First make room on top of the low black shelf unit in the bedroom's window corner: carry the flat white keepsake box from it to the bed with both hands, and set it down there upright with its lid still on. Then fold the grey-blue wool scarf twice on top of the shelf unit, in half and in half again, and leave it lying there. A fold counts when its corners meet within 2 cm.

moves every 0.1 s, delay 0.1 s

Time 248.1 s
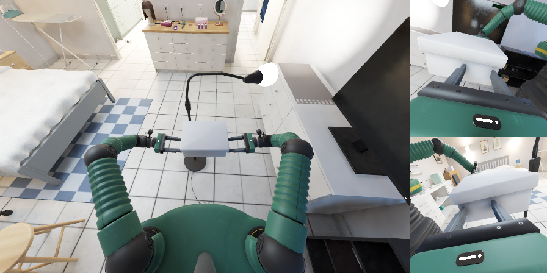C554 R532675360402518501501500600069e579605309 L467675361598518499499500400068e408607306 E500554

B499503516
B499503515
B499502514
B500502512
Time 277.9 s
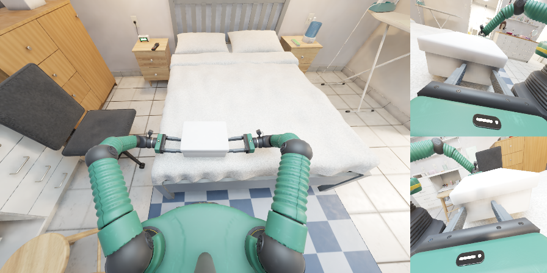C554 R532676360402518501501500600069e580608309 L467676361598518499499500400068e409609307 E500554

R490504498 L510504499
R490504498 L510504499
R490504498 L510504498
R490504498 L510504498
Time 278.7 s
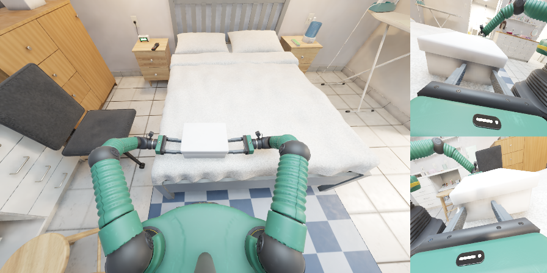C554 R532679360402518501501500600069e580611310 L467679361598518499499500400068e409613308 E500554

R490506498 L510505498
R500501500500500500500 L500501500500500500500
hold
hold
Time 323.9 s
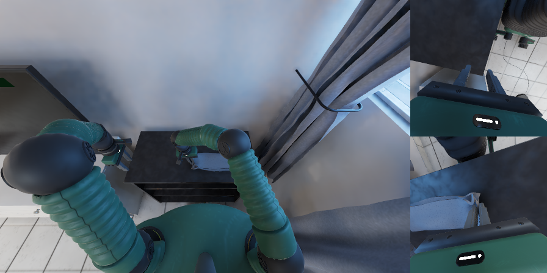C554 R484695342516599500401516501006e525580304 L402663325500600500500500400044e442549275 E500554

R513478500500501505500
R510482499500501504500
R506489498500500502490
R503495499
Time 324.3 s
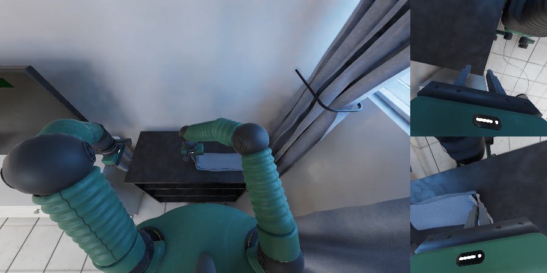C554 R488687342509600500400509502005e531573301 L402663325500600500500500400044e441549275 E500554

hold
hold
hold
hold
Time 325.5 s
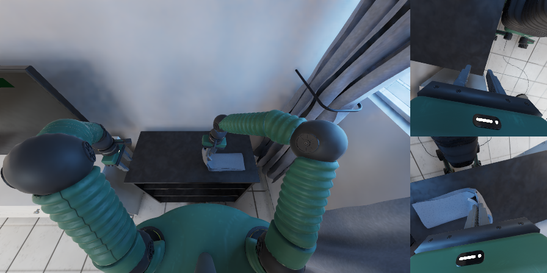C554 R506669342478597501403478502005e558560290 L402663325500600500500500400044e441549275 E500554

R541489499499500520500
R541497499500500519500
R539505500500500519500
R537511500500500518500
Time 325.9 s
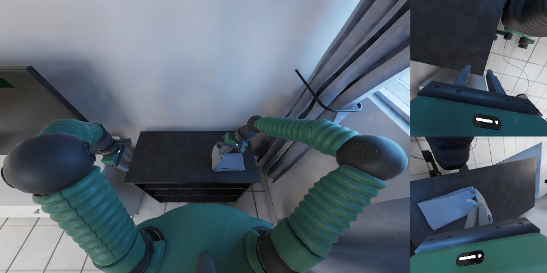C554 R523666342452588501412452502005e582563282 L402663325500600500500500400044e441549275 E500554

R534516499500500515500e549542493
R530519499500500513500
R527521498500500512500
R525522499500500511500
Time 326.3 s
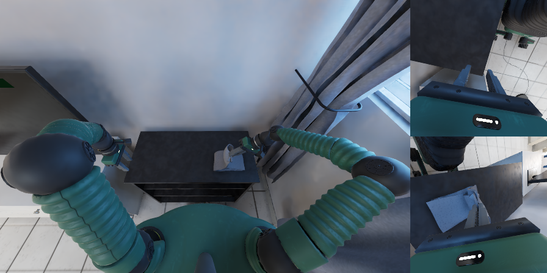C554 R537673342434575501425434502005e603579278 L401663325500600500500500400044e440549275 E500554

R524521499500501509500
R523520499500501508500
R521519499500500507500
R519518499500500505500
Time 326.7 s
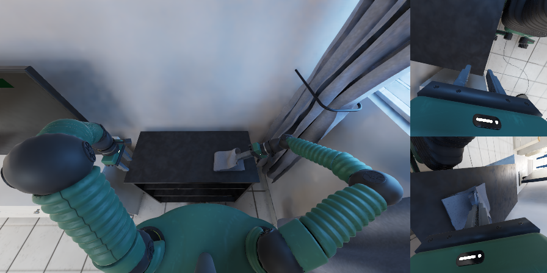C554 R547683341424565502435424502005e613595275 L401663325500600500500500400044e440549275 E500554

R518517499500500503500
R517515499
R516514499
R513511499
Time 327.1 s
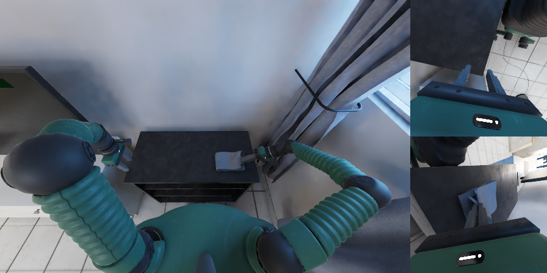C554 R555690341422562502438422502005e616604275 L401663325500600500500500400044e440549275 E500554

R507506499
hold
hold
hold
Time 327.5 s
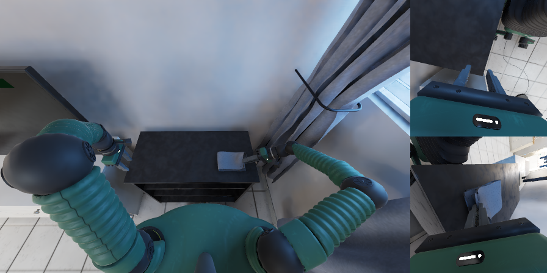C554 R558693341422562502438422502005e616607275 L401663325500600500500500400044e440549275 E500554

hold
hold
R498498499
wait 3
R495500499
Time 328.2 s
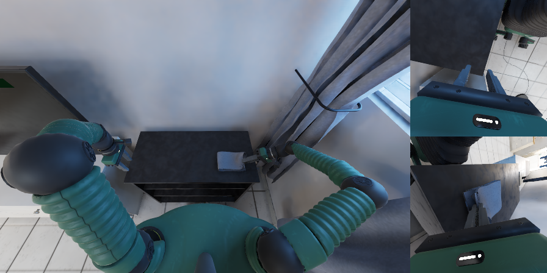C554 R557693341422562502438422502005e616607275 L401663325500600500500500400044e440549275 E500554

R490500499
R487500500
R488500500
R492500499
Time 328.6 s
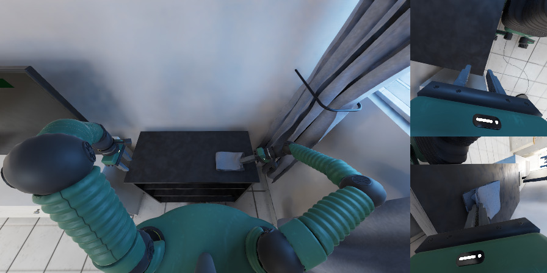C554 R554694341422562501438422502005e616607276 L401663325500600500500500400044e440549275 E500554

R497499499
hold
hold
R497491499500500497500
R495483499500500493500
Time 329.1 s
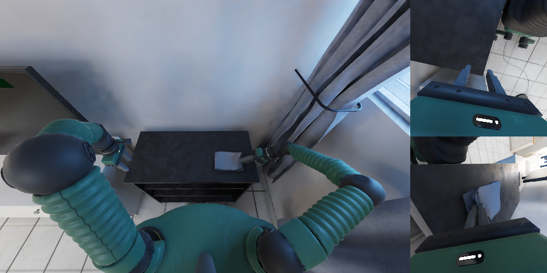C554 R552694341422563502437422502005e615605276 L401663325500600500500500400044e440549275 E500554

R493478499501500490500
R491477499501500490500
R486482499500500493500
R484491499
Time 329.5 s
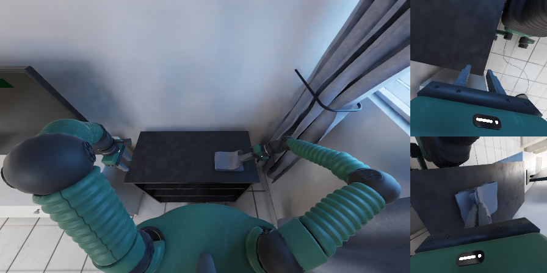C554 R550686341430572502428430502005e612593276 L401663325500600500500500400044e440549275 E500554

R489502500500500502500
R497511500500500506500e509523501
R503515499500500508500e512531499
R506515499501500508500e511531498
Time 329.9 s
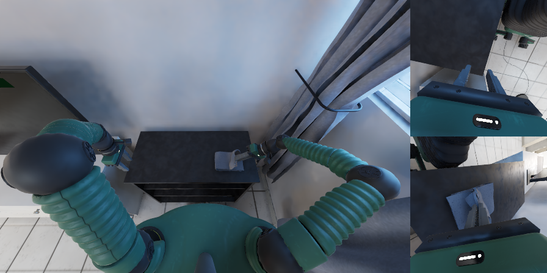C554 R546687341429571502429429502005e612594278 L402663325500600500500500400044e441549275 E500554

R505513499501500507500e508527499
R504510499500500505500e506522499
R502505499500500503500e503514500
R500501500
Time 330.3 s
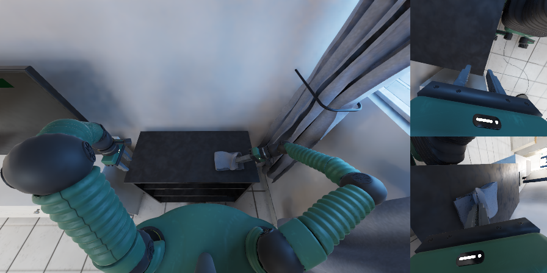C554 R548693341422562502438422502005e615607277 L401663325500600500500500400044e440549275 E500554

hold
hold
R497487500500499498500
R495475500500497496500
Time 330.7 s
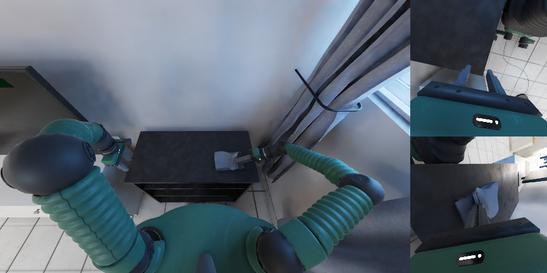C554 R548693341422562502438422501005e615607277 L401663325500600500500500400044e440549275 E500554

R492468500500496494500
R488466500500496492500
R481466499500497491500
R475468499500498490500
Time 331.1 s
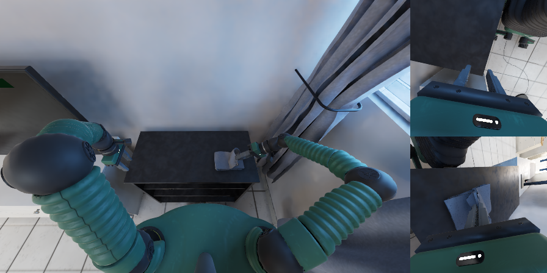C554 R544680342429570498430429498005e608589278 L401663325500600500500500400044e440549275 E500554

R469471499501499489500
R464475499501499487500
R461482498501499487500
R458487498501499487500
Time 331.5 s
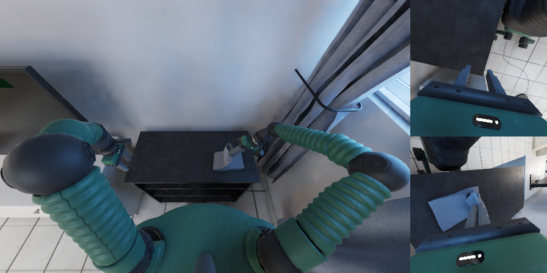C554 R532670342440580498420440497005e598575281 L401663325500600500500500400044e440549275 E500554

R458493498501500487500
R460497497501500487500e456481512
R467498497501500490500
R477498498501500493500
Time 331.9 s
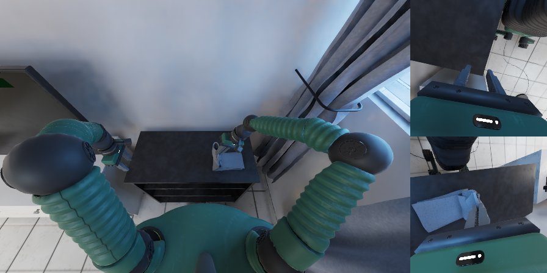C554 R515667342457590498410457496005e579564286 L402663325500600500500500400044e441549275 E500554

R489498498501500496500
hold
R501499499
hold
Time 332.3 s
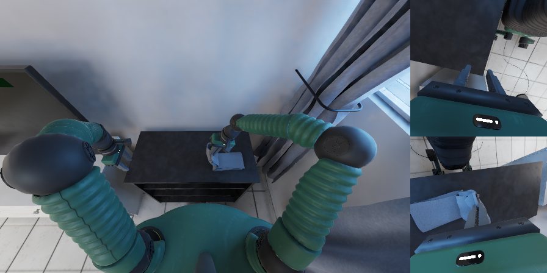C554 R509667341463593498407463496005e572562288 L402663325500600500500500400044e441549275 E500554

hold
hold
hold
R502499499
hold
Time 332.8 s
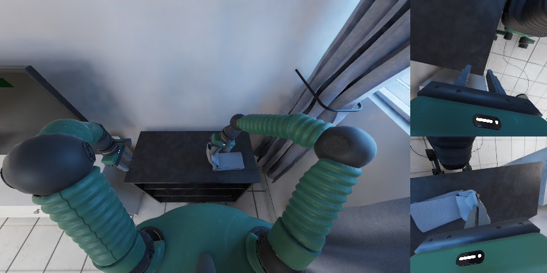C554 R509667341463593498407463496005e572562288 L402663325500600500500500400044e441549275 E500554

hold
hold
hold
R511495499500501503500
R523492500500501506500
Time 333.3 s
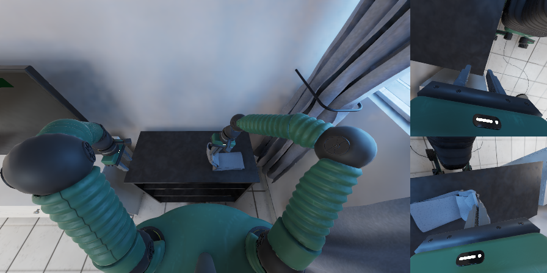C554 R509667341462593498408462496005e573562288 L402663325500600500500500400044e441549275 E500554

R534491500499500510500
R539493500498500513500
R540501501499500515500
R538510501499500516500
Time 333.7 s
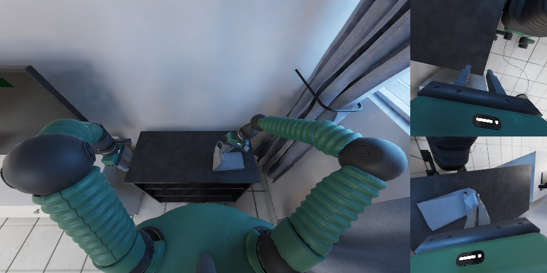C554 R524664342448586498414448497005e586565282 L402663325500600500500500400044e441549275 E500554

R534518501499500516500
R529523501499500515500
R524525500499500513500e532549499
R520526500499500511500e525547499
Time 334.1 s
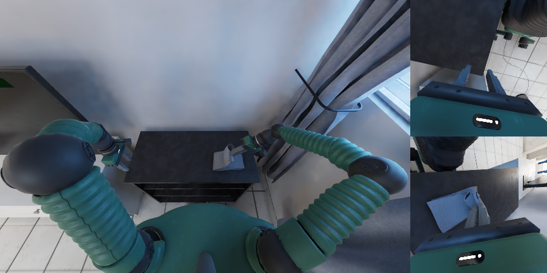C554 R538674342429570497430429498005e607588279 L401663325500600500500500400044e440549275 E500554

R517526500500500508500e516539501
R514525500500500506500e510532502
R511523499e506525503
R509522499500500501500e503519503
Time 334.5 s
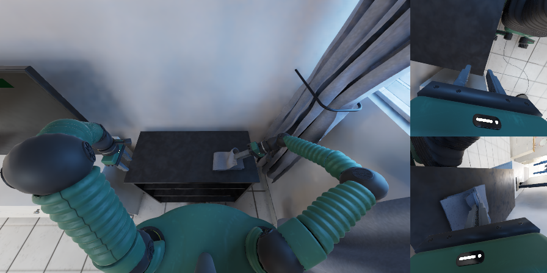C554 R544684343422563496437422498005e612600279 L401663325500600500500500400044e440549275 E500554

R507520499e501515504
R505516500
R503509500
hold
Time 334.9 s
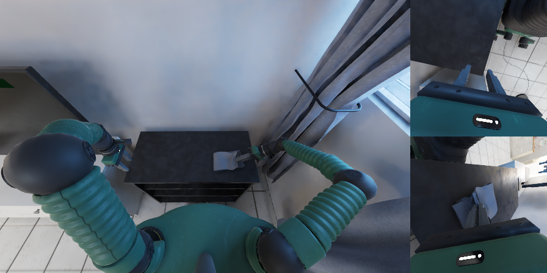C554 R547693343422562496438422498005e613607280 L401663325500600500500500400044e440549275 E500554

hold
hold
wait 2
R499498499500500501500
hold
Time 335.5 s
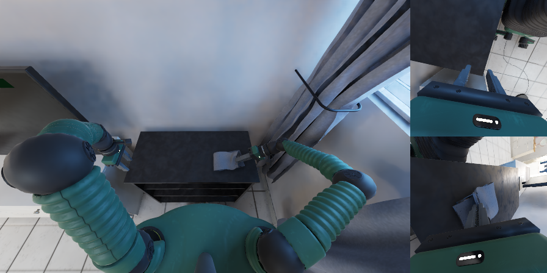C554 R548693343422563496437422498005e613607281 L401663325500600500500500400044e440549275 E500554

hold
R500496503
R501494507
R502496508
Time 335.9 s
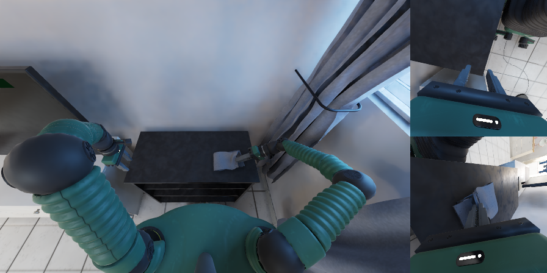C554 R548693343422562496438422498005e613608281 L401663325500600500500500400044e440549275 E500554

R503499507
R503501506
R504503505
hold
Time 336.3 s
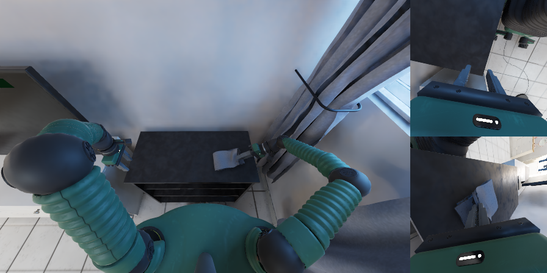C554 R549692347422562496438422498005e612609283 L401663325500600500500500400044e440549275 E500554

hold
hold
R495490499501497498500
R491481499501494496500
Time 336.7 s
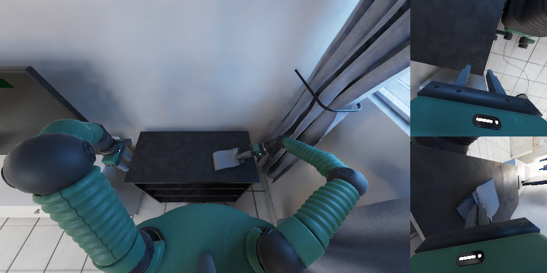C554 R550693347422563496438422497005e611608284 L401663325500600500500500400044e440549275 E500554

R486474498501491494500
R483470497501490493500
R480469496502491492500
R477469496502493491500
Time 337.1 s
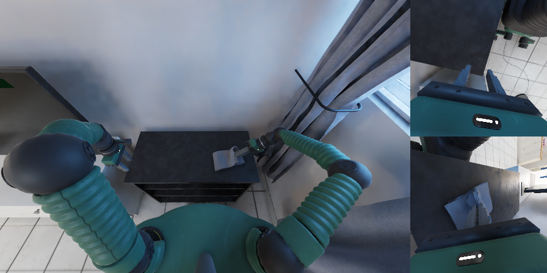C554 R545684347428569489432427489005e607599287 L401663325500600500500500400044e440549275 E500554

R473469495502496489500
R469470494503498487500
R466473493504499485500
R463477492504499484500e462460499
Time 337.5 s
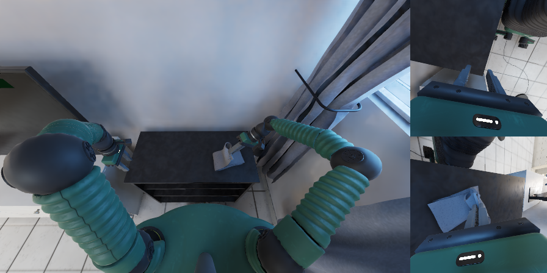C554 R533671345441580487422440483005e597582288 L401663325500600500500500400044e440549275 E500554

R461483492504500484500
R460489492504500484500
R460494491504500484500
R460499491504500484500
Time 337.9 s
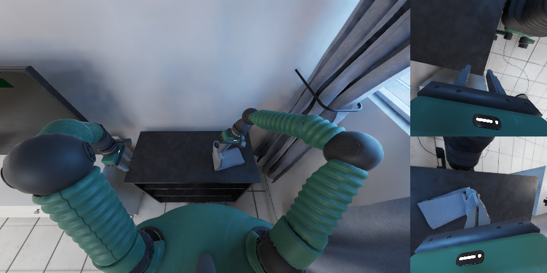C554 R515664342465593492409464479005e573564289 L402663325500600500500500400044e440549275 E500554

R463504492505500485500
R466509492505500485500
R469513492504500486500
R471514493504500487500
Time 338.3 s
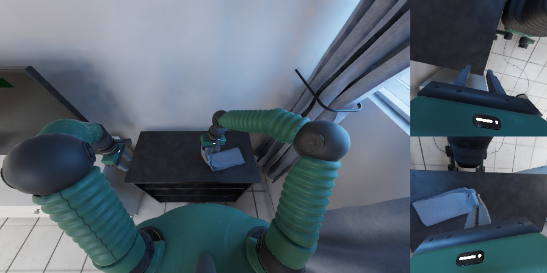C554 R499667339486599497403486478005e553561292 L402663325500600500500500400044e441549275 E500554

R477513494503500490500
R484509496502500493500e478509508
R493504497501500496500
hold
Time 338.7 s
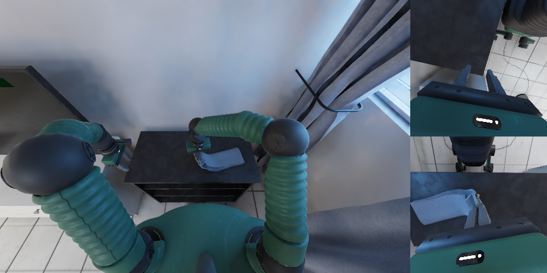C554 R491672338499600500403499478005e544564295 L402663325500600500500500400044e441549275 E500554

hold
hold
hold
hold
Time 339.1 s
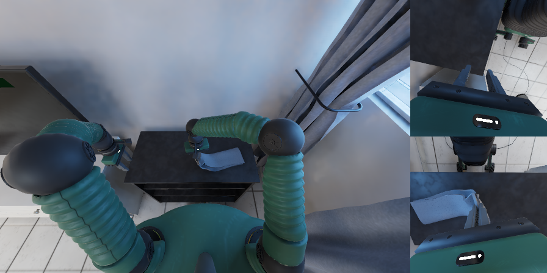C554 R490673337500600500403500478005e543564295 L402663325500600500500500400044e441549275 E500554

hold
R502499499
hold
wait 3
R509494500500500503500
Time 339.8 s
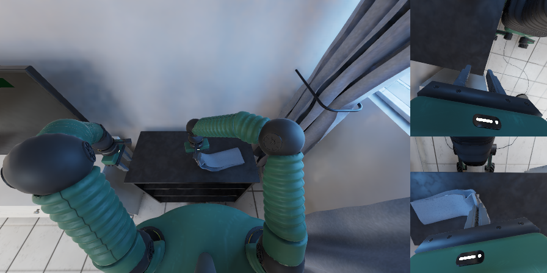C554 R490673337500600500403500478005e543564295 L402663325500600500500500400044e441549275 E500554

R517489502499500508500
R525485504497500513500
R531484505496500516500
R535487506495500518500
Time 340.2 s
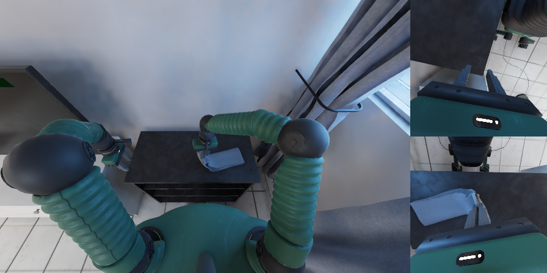C554 R498669339487599498403487478005e552561293 L402663325500600500500500400044e441549275 E500554

R535490508495500518500
R535493508495499519500e557521499
R536497508495499519500e557529500
R536504508495500519500
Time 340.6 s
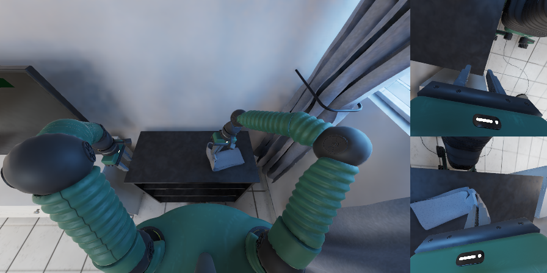C554 R513665342462592492410461479005e574565290 L402663325500600500500500400044e441549275 E500554

R535510508496500518500
R532514507496500516500
R529517506496500514500
R526520506497500513500
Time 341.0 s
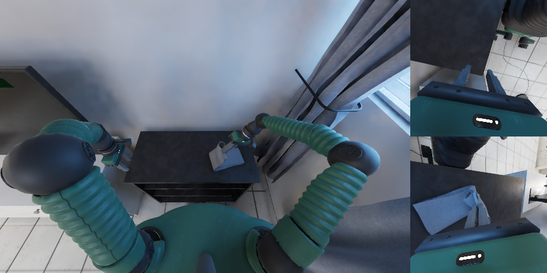C554 R528671346438577486425436482005e597584290 L401663325500600500500500400044e440549275 E500554

R524521505497500511500
R522520504497500510500
R521520504498500508500
R519519504499500506500
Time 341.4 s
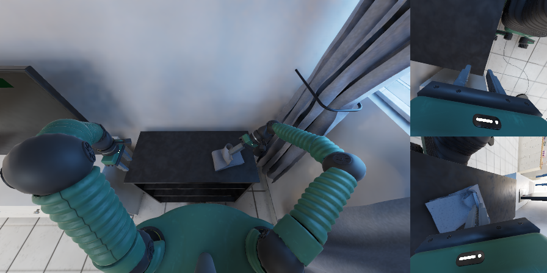C554 R537679348428567483435426485005e603597290 L401663325500600500500500400044e440549275 E500554

R518518504499500505500
R516517503
R514517502
R512516502
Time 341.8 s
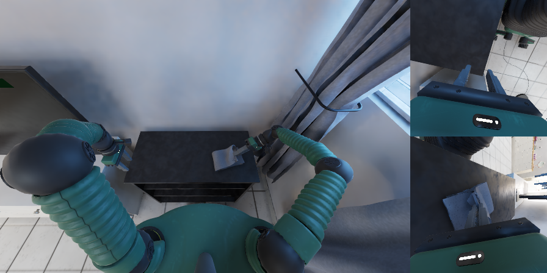C554 R545688350424563483439422485005e605608292 L401663325500600500500500400044e440549275 E500554

R511513502
R506507501
R502501500
hold
